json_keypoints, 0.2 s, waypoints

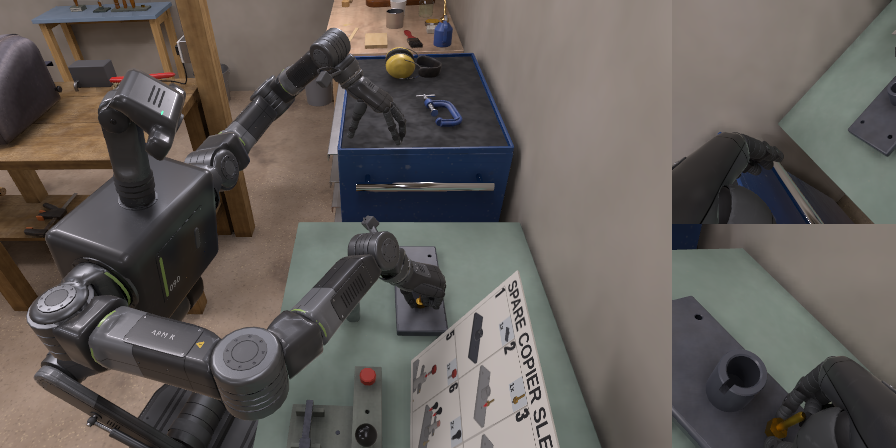R 570 129 855, -1 6 -100, 87 49 2, 7, tips 16 32 124, 16 62 125, 7 45 70, -10 42 61, -22 41 55. L 393 430 1058, 0 0 -100, -100 0 0, 96, tips 15 12 123, 21 -106 124, 4 -106 125, -13 -107 122, -28 -104 102. Base. Camera 644 -535 1617, -27 72 -64, 95 31 -6
{"right": {"points": [571.4, 121.6, 974.4, 558.0, 122.1, 854.3, 581.8, 135.4, 854.8], "thumb": [15.7, 31.6, 124.2], "index": [15.8, 62.4, 124.7], "middle": [6.6, 45.3, 69.6], "ring": [-10.2, 42.2, 61.1], "little": [-21.5, 40.7, 55.3]}, "left": {"points": [393.1, 429.8, 1178.4, 334.9, 429.7, 1058.6, 450.9, 429.6, 1058.3], "thumb": [15.1, 12.0, 123.1], "index": [21.1, -105.6, 124.2], "middle": [4.0, -106.2, 125.3], "ring": [-12.6, -106.9, 121.5], "little": [-28.2, -104.4, 102.2]}, "base": [0.0, 0.0, 0.000]}

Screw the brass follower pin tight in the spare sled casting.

{"right": {"points": [570.7, 122.1, 974.7, 554.9, 121.4, 854.7, 583.1, 137.1, 855.2], "thumb": [17.1, 28.0, 124.2], "index": [14.8, 67.6, 124.7], "middle": [6.5, 45.2, 68.8], "ring": [-10.3, 42.3, 59.3], "little": [-21.5, 40.8, 54.9]}, "left": {"points": [392.7, 429.7, 1178.6, 334.6, 429.6, 1058.6, 450.6, 429.6, 1058.6]}, "base": [-0.1, 0.6, 0.000]}
